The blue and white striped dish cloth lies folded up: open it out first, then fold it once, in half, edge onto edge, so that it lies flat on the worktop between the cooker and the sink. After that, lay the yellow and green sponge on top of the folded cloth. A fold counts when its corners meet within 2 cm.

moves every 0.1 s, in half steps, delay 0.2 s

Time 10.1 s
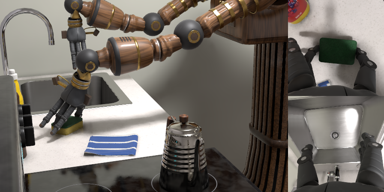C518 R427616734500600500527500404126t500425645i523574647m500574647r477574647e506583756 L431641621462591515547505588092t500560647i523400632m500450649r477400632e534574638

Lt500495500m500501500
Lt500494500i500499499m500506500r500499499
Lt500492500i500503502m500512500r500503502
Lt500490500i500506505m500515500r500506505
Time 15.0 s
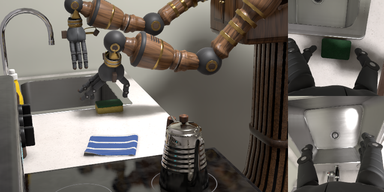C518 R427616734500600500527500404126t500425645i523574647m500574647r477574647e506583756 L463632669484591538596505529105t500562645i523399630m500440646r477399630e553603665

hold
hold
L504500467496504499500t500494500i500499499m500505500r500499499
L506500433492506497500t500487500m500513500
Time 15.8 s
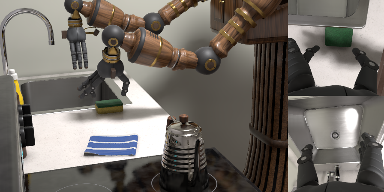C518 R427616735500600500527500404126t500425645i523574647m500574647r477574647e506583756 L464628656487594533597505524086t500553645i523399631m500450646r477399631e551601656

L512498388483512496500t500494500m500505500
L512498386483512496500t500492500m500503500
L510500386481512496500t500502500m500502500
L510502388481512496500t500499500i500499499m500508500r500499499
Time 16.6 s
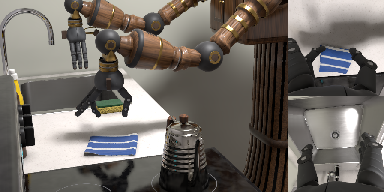C518 R427616734500600500527500404126t500425645i523574647m500574647r477574647e506583756 L469629606497599510600502505064t500546645i523400631m500464646r477400631e549590630

L507514443490506499500t500497500i500498498m500505500r500498498
L504510455492504499500t500497500m500499500
L503504475m500504500
Li500496497m500497500r500496497
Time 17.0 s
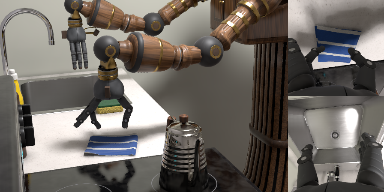C518 R427616734500600500527500404126t500425645i523574647m500574647r477574647e506583756 L470633590500600502600500499062t500543645i523400631m500463646r477400631e548585624

hold
Li500497497r500497497
Li500499499r500499499
hold
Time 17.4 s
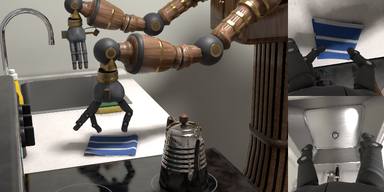C518 R427616734500600500527500404126t500425645i523574647m500574647r477574647e506583756 L471633587500600501600500498059t500540645i523398630m500463646r477398630e548584623

L500508498
L500524496498502500500
L499530494
L501528496500502500500
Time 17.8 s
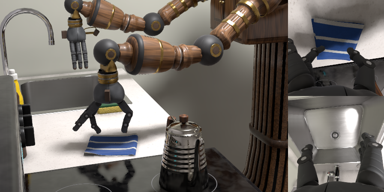C518 R427616734500600500527500404126t500425645i523574647m500574647r477574647e506583756 L471635586500600500600500498061t500540645i523397629m500462646r477397629e548584623

L500516496500502502500
hold
hold
hold
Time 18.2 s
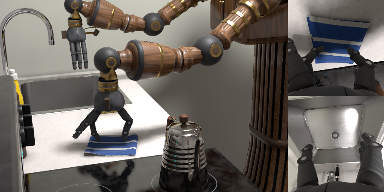C518 R427616734500600500527500404126t500425645i523574647m500574647r477574647e506583756 L470640585500600500600500496061t500540645i523397629m500462646r477397629e548584623

hold
L502500500
L502504500
L500508500
L500510500
L500510502
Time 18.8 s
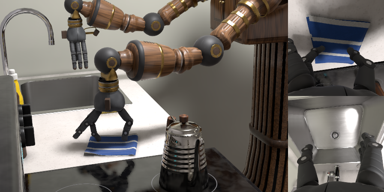C518 R427616734500600500527500404126t500425645i523574647m500574647r477574647e506583756 L470640585500600500600500496061t500540645i523397629m500462646r477397629e548585623

L502512502
L502512500
L500510500
L502512500500498498500
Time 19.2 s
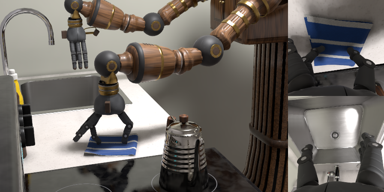C518 R427616734500600500527500404126t500425645i523574647m500574647r477574647e506583756 L470643585500600500600500496061t500540645i523397629m500462646r477397629e548585623

L500500500500500500500m500500501
hold
hold
L502500500
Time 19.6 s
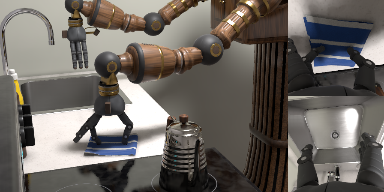C518 R427615735500600500527500404126t500425645i523574647m500574647r477574647e506583756 L470643586499600500600500496061t500540645i523397629m500462646r477397629e548585623

hold
hold
L499502504500498498500
L495502525500494498500
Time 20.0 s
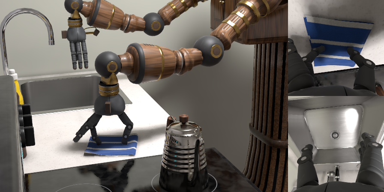C518 R427616735500600500527500404126t500425645i523574647m500574647r477574647e506583756 L470643585499600500600501496060t500540645i523397629m500462647r477397629e548585623

L490504546500490498500m500499500
L486504562500486498500
L485504572502484498500
L483504575502484498500
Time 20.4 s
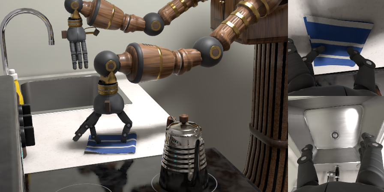C518 R427615734500600500527500404126t500425645i523574647m500574647r477574647e506583756 L469643590500600499600500501060t500540645i523397629m500463647r477397629e547586626

L483506575500484500500
L483506575500484500500
L485504572502484498500
L486504568502484498500m500499501
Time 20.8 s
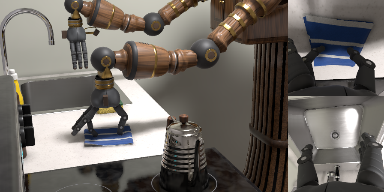C518 R427616734500600500527500404126t500425645i523574647m500574647r477574647e506583756 L465643605500600500599500513060t500540645i523397629m500462646r477397629e546590635

L488506562500486498500
L490506550500490498500
L492506535502494498500m500499501
L496506519
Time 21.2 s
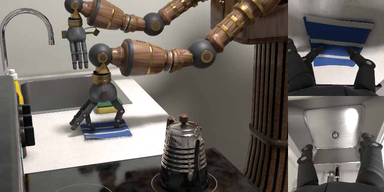C518 R427616734500600500527500404126t500425645i523574647m500574647r477574647e506583756 L462643620500600499597500525060t500540645i523397629m500462646r477397629e544592643

hold
hold
L500486502t500494500m500505501
L500470502t500488500m500512500
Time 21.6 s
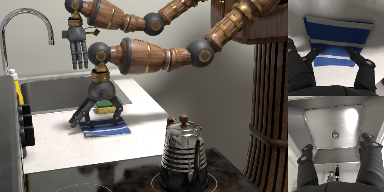C518 R427615734500600500527500404126t500425645i523574647m500574647r477574647e506583756 L461643624500600500596500527060t500540645i523397629m500462646r477397629e544591646

L500474500t500488500
Lt500497500i500501501m500504499r500501501
Lt500493499i500504503m500509498r500504503
L500498500t500499500i500501500m500502500r500501500
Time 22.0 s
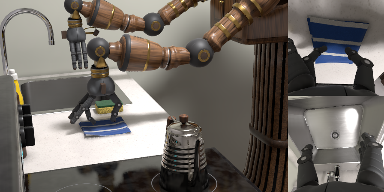C518 R427616734500600500527500404126t500425645i523574647m500574647r477574647e506583756 L461639624501600500596499527044t500532645i523397629m500470647r477397629e543591646

Lt500495499i500501501m500506499r500501501
Lt500498500i500497498m500500501r500497498
L497486494500494502500t500497499i500499500m500504499r500499500
L490462483498486502500t500500501i500499499m500499501r500499499
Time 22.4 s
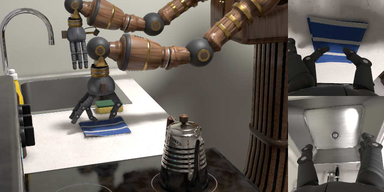C518 R427615734500600500527500404126t500425645i523574647m500574647r477574647e506583756 L461639624501600500596499527035t500528645i523399630m500475646r477399630e543591646

L480454466498474502500
L472464451499460504500
L467484448499456504500
L468506452497460504500m500499500
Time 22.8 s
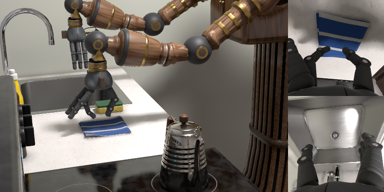C518 R427615734500600500527500404126t500425645i523574647m500574647r477574647e506583756 L459633620500600499593500538033t500527645i523398629m500476646r477398629e541587643

L475520461497466504500
L482526472499474504500
L490520481498484502500
L495510493
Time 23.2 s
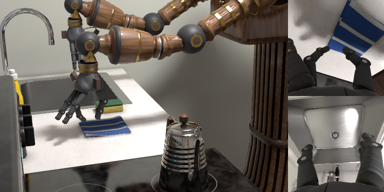C518 R427616734500600500527500404126t500425645i523574647m500574647r477574647e506583756 L452633610498600497577504564034t500527646i523397629m500475647r477397629e535576637

hold
hold
L502498500
L500508500
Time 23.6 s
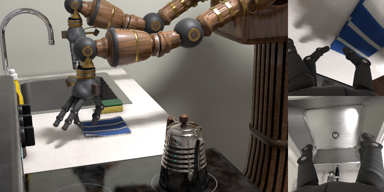C518 R427616734500600500527500404126t500425645i523574647m500574647r477574647e506583756 L450636607497600496572505569035t500527646i523397629m500475647r477397629e533572636

L500526500502502502500
L500534500
L500530500
L500516500
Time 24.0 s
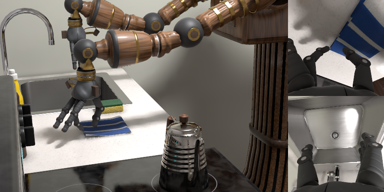C518 R427616734500600500527500404126t500425645i523574647m500574647r477574647e506583756 L450639607496600497573505569035t500527646i523397629m500475647r477397629e533572636

L500506502
Lt500500499
L500504500
hold
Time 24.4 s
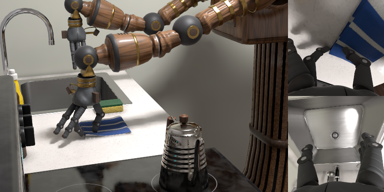C518 R427615734500600500527500404126t500425645i523574647m500574647r477574647e506583756 L450643607496600498573504568034t500527645i523397629m500475647r477397629e532570636

Lt500496500m500505500
L502502502
L504502503m500505500
L505502505t500496501m500505500
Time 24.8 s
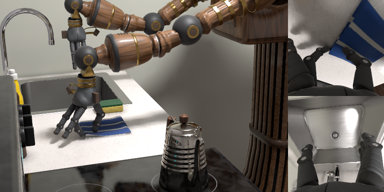C518 R427616734500600500527500404126t500425645i523574647m500574647r477574647e506583756 L450643607496600498573504568033t500526644i523397629m500476647r477397629e532570636

L507502505t500496501m500505500
L507502505t500496501m500505500
Lt500495500m500506500
L504502503t500495500m500506500
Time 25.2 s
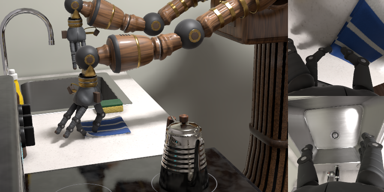C518 R427616734500600500527500404126t500425645i523574647m500574647r477574647e506583756 L451643608496600497573505568022t500521645i523397629m500482647r477397629e534574636

L505502505t500495500m500506500
L507502505t500495500m500506500
L507502505t500495500m500506499
L504502503t500495500m500507499
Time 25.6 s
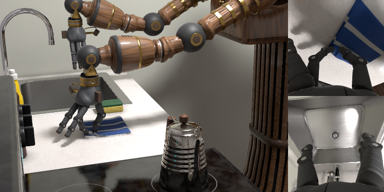C518 R427616734500600500527500404126t500425645i523574647m500574647r477574647e506583756 L452643609496600497573505568011t500516645i523397629m500488647r477397629e536577637

L504502503t500495500m500507499
Lt500496500
Lt500495500m500506500
Lt500495500m500507499
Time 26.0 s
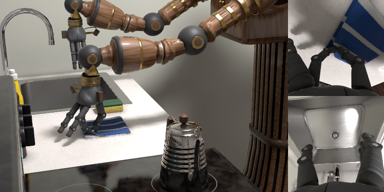C518 R427616734500600500527500404126t500425645i523574647m500574647r477574647e506583756 L453643610496600497573505568000t500511645i523397629m500493647r477397629e537579638

Lt500496498i500501501m500506497r500501501
Lt500491496i500504503m500514493r500504503
Lt500487494i500506505m500520490r500506505
L508492501500502500500t500486494i500506505m500521490r500506505
L523468503498508500500i500506505r500506505
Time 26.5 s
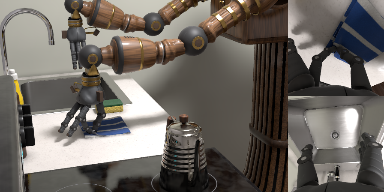C518 R427616734500600500527500404126t500425645i523574647m500574647r477574647e506583756 L453643610496600497573505568000t500510646i523399631m500493648r477399631e537579638

L535448504498512502500i500506505r500506505
L543440507497516506500i500507505r500507505
L547438508495520509500i500507504r500507504
L547440508494524513500i500507504r500507504
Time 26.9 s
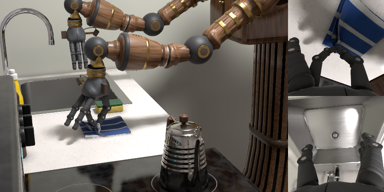C518 R427616734500600500527500404126t500425645i523574647m500574647r477574647e506583756 L458635611494600497577507563000t500510646i523406636m500493648r477406636e542587639

L547444508492526517500i500507504r500507504
L549446508492528517500i500507504r500507504
L551446508494528519500i500507504r500507504
L553452507502528520500i500506503r500506503
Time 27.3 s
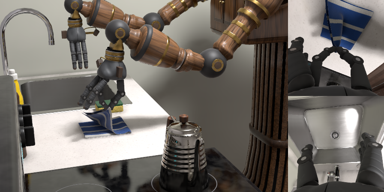C518 R427616734500600500527500404126t500425645i523574647m500574647r477574647e506582756 L469622613482598493586520547000t500510646i523415641m500493648r477415641e553599639

L557462507510528517500
L562480508510532513500
L564500514505534507500i500502500r500502500
L561526521498532500500
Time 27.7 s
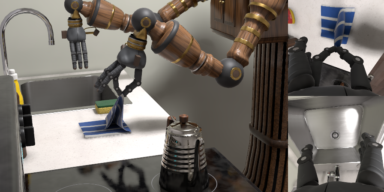C518 R427616735500600500527500404126t500425645i523574647m500574647r477574647e506582756 L480613615467594500590532529000t500510646i523421645m500494648r477421645e566606633

L557546523489532495500
L553554524485530492500
L549556522483528490500
L547558520483526490500
